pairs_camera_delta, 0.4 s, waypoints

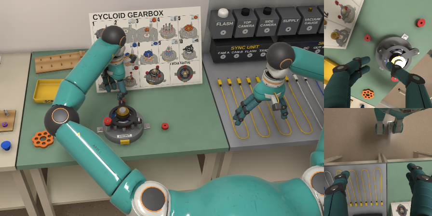R 300 27 1204, -4 69 72, -99 7 -12, 126, tips 0 -75 146, 12 74 147, -12 74 147. L -160 -55 1364, -7 66 74, 59 63 -51, 36, tips 0 27 146, 12 -26 147, -12 -26 146. Base. Camera 1081, 4 -69 -72

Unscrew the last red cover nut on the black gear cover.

R: position x=+0 y=+0 z=+0 rotation rx=+0.0 ry=+0.0 rz=+0.0 | L: position x=-19 y=+58 z=-51 rotation rx=-2.2 ry=+28.1 rz=+29.6 grip=+1 thumb thumb_x=+0 thumb_y=+0 thumb_z=+0 index index_x=+0 index_y=+0 index_z=+0 middle middle_x=+0 middle_y=+0 middle_z=+0 | base forward=+1 left=-1 turn_left=+0.0
